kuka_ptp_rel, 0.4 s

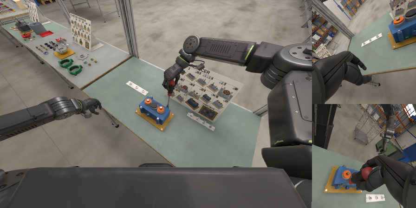R joints 98 32 -107 81 135 -69 -80, 507 -76 1146, 0 -2 -100, -46 89 -1, 27, tips 12 19 104, 20 59 106, 5 57 105, -8 34 54, -18 33 49. L joints 35 87 -61 127 42 -42 50, 422 324 1042, 0 0 -100, -99 17 0, 10, tips 13 -24 105, 13 -56 106, 5 -37 62, -9 -34 55, -18 -33 50. Torso joints 891. Base. Head 0 56. Camera 126 2 1549, 56 0 -83, 0 -100 0

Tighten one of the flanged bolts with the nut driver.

R: PTP_REL {A1 18.22, A2 0.85, A3 -22.95, A4 19.49, A5 -20.25, A6 34.69, A7 58.58}
R: GRIP(11.0)
R: SET_thumb({thumb_x 1.3, thumb_y 6.3, thumb_z -3.6})
R: SET_index({index_x -0.4, index_y -4.4, index_z -1.4})
R: SET_middle({middle_x 0.0, middle_y -4.9, middle_z -1.9})
R: SET_ring({ring_x 0.0, ring_y 0.0, ring_z -1.4})
R: SET_little({little_x 0.5, little_y 0.1, little_z -2.5})
L: PTP_REL {A1 -0.15, A2 -0.28, A3 -0.14, A4 -0.53, A5 -0.10, A6 0.32, A7 -0.16}
L: GRIP(9.6)
SET_torso({t1 1.9})
